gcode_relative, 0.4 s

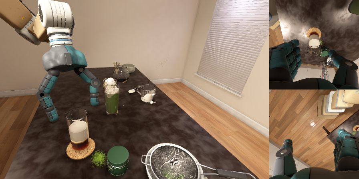R 289 -338 568, 0 0 -100, 0 100 0, 156, tips 0 -96 181, 43 93 184, 14 93 184, -14 93 184, -43 93 184. L 351 339 186, 27 -16 -95, 51 86 0, 103, tips 0 66 180, 43 -63 184, 14 -63 184, -14 -63 184, -43 -63 184. Camera 678 74 437, -36 82 -44, 90 43 7

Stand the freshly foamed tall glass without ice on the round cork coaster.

T1 G91 G1 X-0.1 Y0.8 Z0.2
T2 G91 G1 X-11.7 Y5.9 Z61.4 A0.0 B0.0 C0.0 S104.0
